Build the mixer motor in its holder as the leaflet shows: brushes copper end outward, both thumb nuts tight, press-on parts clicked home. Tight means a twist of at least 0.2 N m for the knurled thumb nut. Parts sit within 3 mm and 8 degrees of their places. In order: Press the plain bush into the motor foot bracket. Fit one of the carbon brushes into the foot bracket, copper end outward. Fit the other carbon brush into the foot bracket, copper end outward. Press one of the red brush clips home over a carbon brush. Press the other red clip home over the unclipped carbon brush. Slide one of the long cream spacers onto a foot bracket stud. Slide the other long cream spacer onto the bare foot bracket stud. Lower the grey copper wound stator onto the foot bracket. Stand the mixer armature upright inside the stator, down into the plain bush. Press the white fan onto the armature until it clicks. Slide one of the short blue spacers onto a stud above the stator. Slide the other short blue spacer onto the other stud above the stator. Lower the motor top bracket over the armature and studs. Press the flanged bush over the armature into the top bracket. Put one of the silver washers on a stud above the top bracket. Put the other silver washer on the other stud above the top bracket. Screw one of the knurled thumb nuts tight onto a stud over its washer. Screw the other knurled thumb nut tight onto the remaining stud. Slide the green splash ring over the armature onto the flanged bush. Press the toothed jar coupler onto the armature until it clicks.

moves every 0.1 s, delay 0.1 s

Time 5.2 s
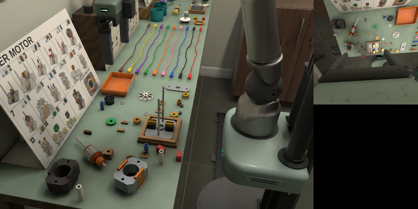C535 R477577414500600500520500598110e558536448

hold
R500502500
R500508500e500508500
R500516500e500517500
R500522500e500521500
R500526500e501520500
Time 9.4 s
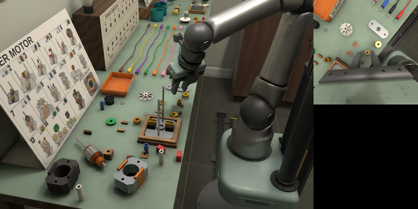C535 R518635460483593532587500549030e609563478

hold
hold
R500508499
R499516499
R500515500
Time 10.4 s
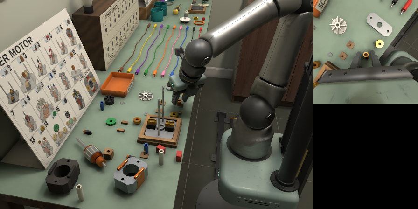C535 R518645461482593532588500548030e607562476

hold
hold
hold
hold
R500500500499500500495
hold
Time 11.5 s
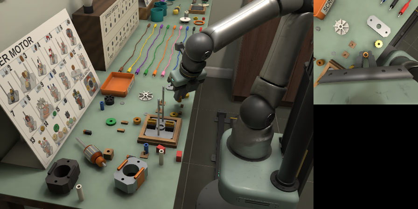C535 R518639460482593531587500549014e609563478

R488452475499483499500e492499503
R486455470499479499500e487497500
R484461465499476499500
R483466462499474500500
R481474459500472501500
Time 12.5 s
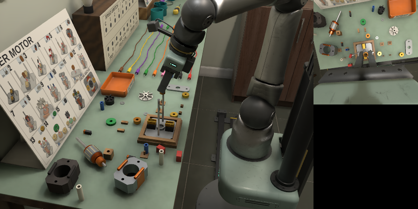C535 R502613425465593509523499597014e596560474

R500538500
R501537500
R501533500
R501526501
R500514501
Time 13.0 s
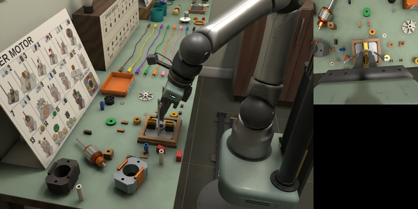C535 R502633424464593507520500598014e594559473

R500505500
hold
hold
R500501500500500499500
R500503500
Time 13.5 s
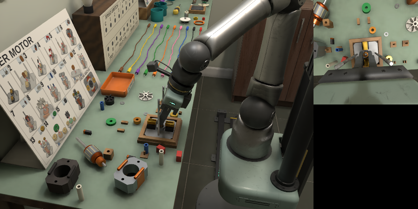C535 R502637424464593507520500598014e594559472

R500506500
R500508500
R500508500
R500507500
R501505500
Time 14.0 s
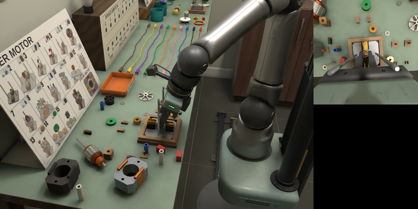C535 R502640424465593507520500598014e593559471

hold
hold
R500502500
R500500500500500499515
R500500500500500499508
hold
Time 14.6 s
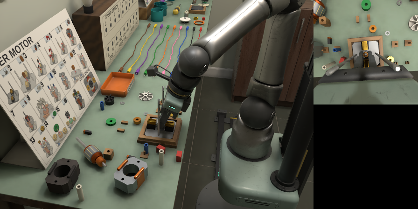C535 R502640424464593507520500598023e593559471

hold
hold
hold
R500486500
R500472500
R500462500
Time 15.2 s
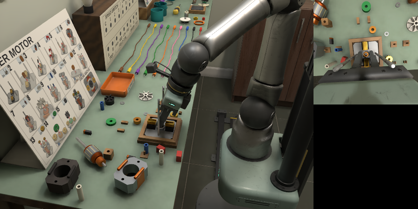C535 R502636424465593507520500598022e593559471

R500456500e503502508
R500453500e501501507
R497455500e498500501
R485464499499501497500
R471478499498501493500
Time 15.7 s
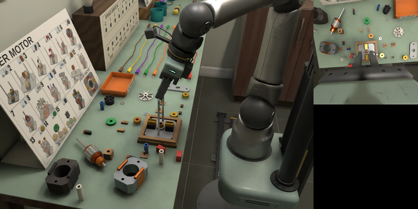C535 R501612424466594506520501598022e595559474

R458500499497502489500
R450518499497502487500
R447527499497502487500
R449530499497502488500
R450533500497502488500
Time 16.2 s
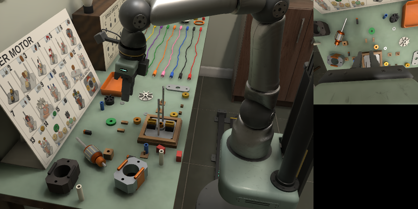C535 R476616423488599502524501597022e573559451

R452535499497502488500
R454535499497503488500
R457536499497503489500
R467532500497501492500
R480524500498500496500
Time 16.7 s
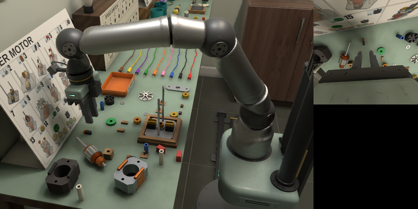C535 R451636423511599497528500596022e537575433

R492512500
R498504500500501500500
R500500500
hold
R500501500
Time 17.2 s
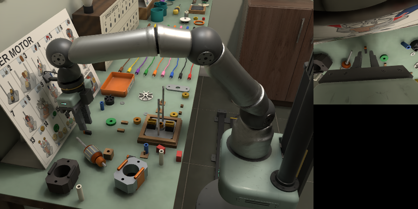C535 R447641423514599496529500596022e530581432

R500507500500499500500
R500513500
R500514500
R500510500
R500505500
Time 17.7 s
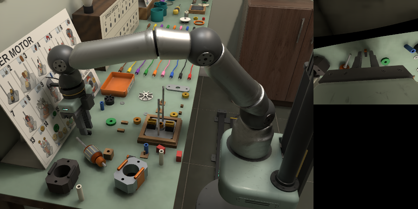C535 R447646423514599496528500596022e529581431

hold
hold
R500500500500500500484
hold
hold
hold
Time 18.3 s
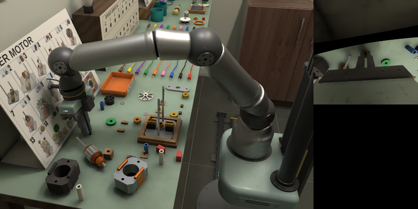C535 R447646423514599496528500596007e529581431

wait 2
R508491500501500500500
R519482501502499500500
R537478502504498499500e534477499
R551480502506498498497
R559481502507497498504
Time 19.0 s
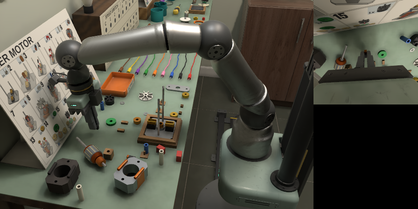C535 R456640423514599500526497596008e538575432

R560484503507497498500
R560487503507497498500
R558491503506497497500
R545499502505498497500
R529505501504499498500
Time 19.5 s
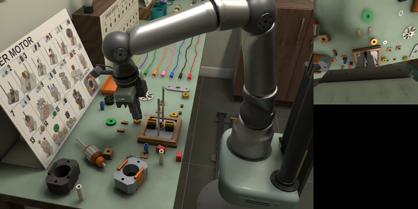C535 R489632425516598512521484597008e565561442

R514505500
R505501500
hold
R500500500
R500501500
R500503500
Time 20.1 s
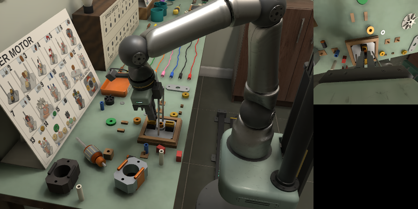C535 R497634425518597516520481596008e570560446

R500504500
R500504500
hold
R499501499498500500500
R499501499495500501500
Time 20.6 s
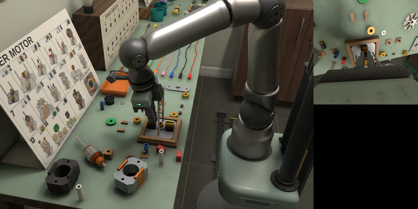C535 R497636425518597516520481596008e570560446

R500501500492500502500
R500501501489500503500
R499502501490500502500
R499501501492500501500
R500501501496500501500
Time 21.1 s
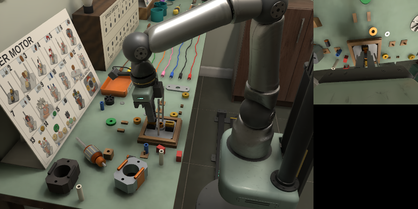C535 R496636426515599501520496598008e572559450

R500500501
hold
hold
R500500500500500500514
R500500500500500500507
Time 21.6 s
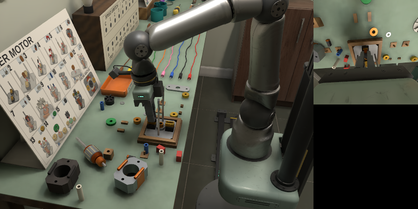C535 R496636426514599497520500598008e573559451

R501500500
hold
hold
hold
R497490495
R493481486500502500500
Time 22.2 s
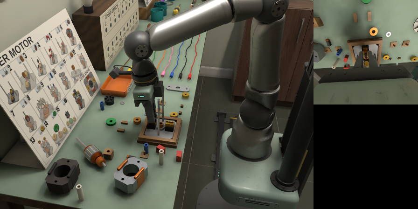C535 R497636426514599497520500598015e573559451

R485488468500504500500
R477500453500505500500
R473509446500506500500
R475514449500506500500e472516461
R483519464
